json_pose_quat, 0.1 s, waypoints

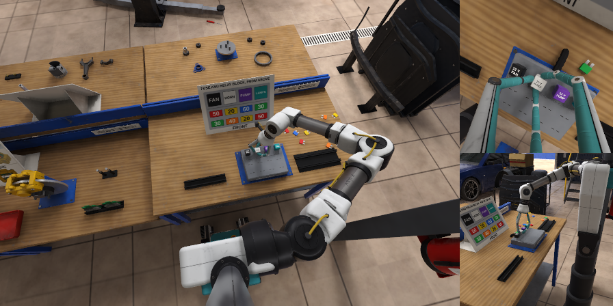R 490 -247 78, 7 19 -98, -4 -98 -19, 21, tips 0 -12 198, 18 7 199, -18 9 199. Base. Camera 34 -21 1139, 40 -7 -91, -18 -98 0
{"arm": {"position": [0.490, -0.247, 0.078], "rotation": [0.096, -0.995, 0.024, -0.033], "gripper": 0.021, "thumb": [0.000, -0.012, 0.198], "index": [0.018, 0.007, 0.199], "middle": [-0.018, 0.009, 0.199]}, "base": [0.000, 0.000, 0.000]}

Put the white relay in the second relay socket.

{"arm": {"position": [0.490, -0.247, 0.076], "rotation": [0.095, -0.995, 0.023, -0.032], "gripper": 0.007, "thumb": [0.000, -0.010, 0.197], "index": [0.014, 0.006, 0.198], "middle": [-0.014, 0.007, 0.198]}, "base": [0.000, -0.001, 0.000]}
